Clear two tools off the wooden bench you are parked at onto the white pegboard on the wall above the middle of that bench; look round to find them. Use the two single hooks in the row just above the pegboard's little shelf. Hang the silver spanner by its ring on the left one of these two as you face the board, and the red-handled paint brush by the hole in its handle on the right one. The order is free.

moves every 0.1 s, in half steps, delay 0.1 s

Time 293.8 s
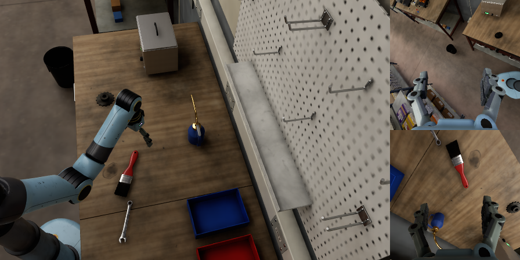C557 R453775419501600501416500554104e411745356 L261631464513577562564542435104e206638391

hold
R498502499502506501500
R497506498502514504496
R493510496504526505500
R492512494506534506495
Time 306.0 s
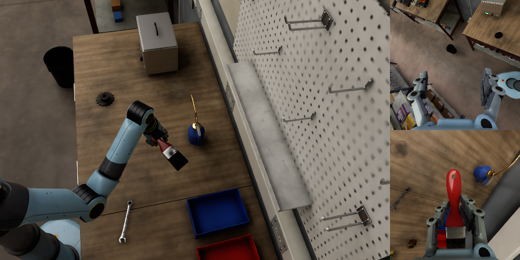C557 R476766411521596517570473566026e424746342 L261631464513577562564542435104e206638391

R523460484491464484500
R524458485491464484500
R524460485491466484500
R526458483491466484500
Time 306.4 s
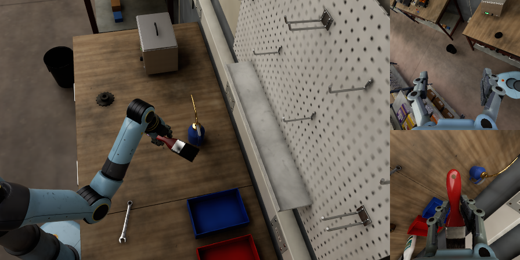C557 R481757408527595517548471583026e428744340 L261631464513577562564542435104e206638391

R524460482489466483500
R526460483489466483500
R526460483488468485500
R524458485487468484500
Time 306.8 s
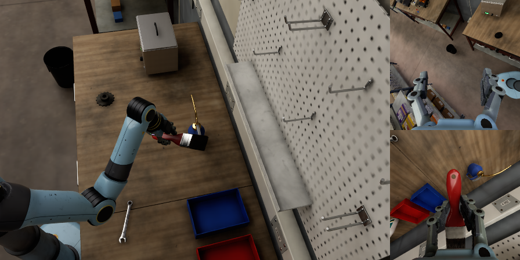C557 R486749404534593518524473593026e432742338 L261631464513577562564542435104e206638391

R524458485487466484500
R524460485487466484500
R526458483487468484500
R524458482484468484500
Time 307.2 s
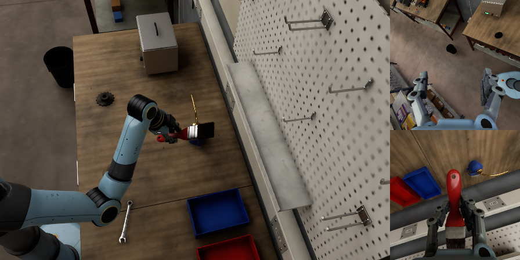C557 R490742402539590518501480598026e437739336 L261631464513577562564542435104e206638391

R526458483484468484500
R526458483484468484500
R526458483484470484500
R524458482482470483500
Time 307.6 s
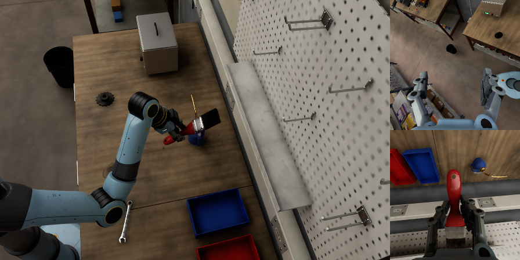C557 R496733398545587517474494596026e441736335 L261631464513577562564542435104e206638391

R524458482482470483500
R526456483482470483500
R526456483482470483500
R526458483480470484500
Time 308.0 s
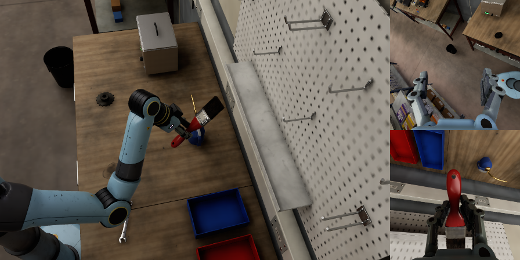C557 R501724395552584517455510589026e446732334 L261631464513577562564542435104e206638391

R526458483480470484500
R526456483480470484500
R524456485480472484500
R526456483478472486500
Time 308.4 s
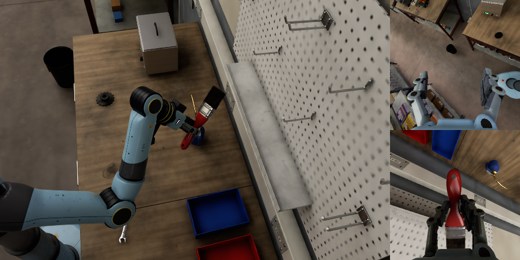C557 R506716391557580517439528574026e450728332 L261631464513577562564542435104e206638391

R524458482478472486500
R524458482477472484500
R526456483477474484500
R526456483477474484500
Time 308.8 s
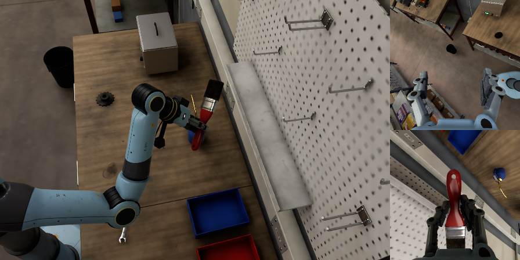C557 R511707388562577516430546555026e453724331 L261631464513577562564542435104e206638391

R526456483475474483500
R524456482474474485500
R524456482474474485500
R526456483474476485500
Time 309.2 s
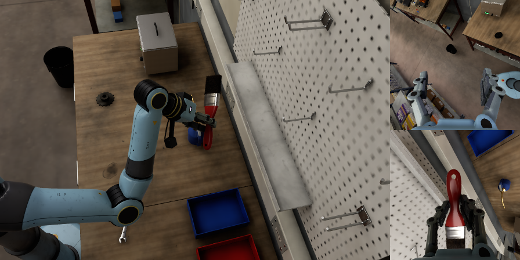C557 R516698385567573514427561532026e457719331 L261631464513577562564542435104e206638391

R526458483474476485500
R526456483473476487500
R524456482473476487500
R524454482473478487500
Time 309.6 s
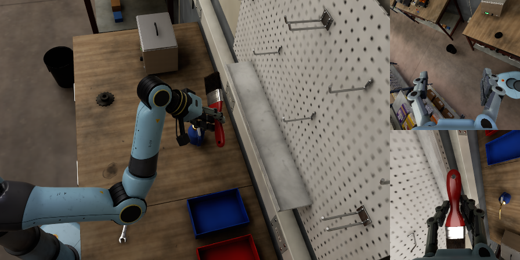C557 R522690381572568513431572507026e459715330 L261631464513577562564542435104e206638391

R524456482471478486500
R526456483471478486500
R526456483470478487500
R525454481470480487500
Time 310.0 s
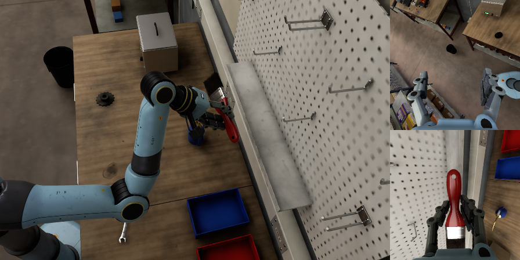C557 R527681378576564511439577481026e461710331 L261631464513577562564542435104e206638391

R525456481470480487500
R524456482470480487500
R526456483467480488500
R526456483469480489500
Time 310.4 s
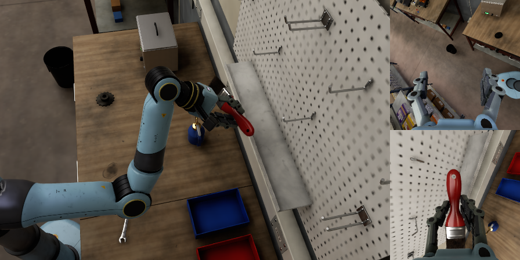C557 R532672374580559508449574456026e463705332 L261631464513577563564542435104e206638391

R523458484471482490500
R518466488477486492500
R511476491483492493500
R506486494491496496500
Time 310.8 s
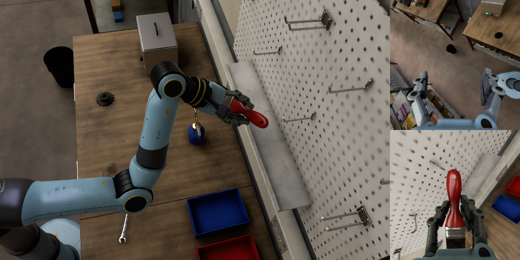C557 R536664371583556506460566437026e465701333 L261631464513577563564542435104e206638391

R501494498497498498500
hold
hold
R505494503499500509500
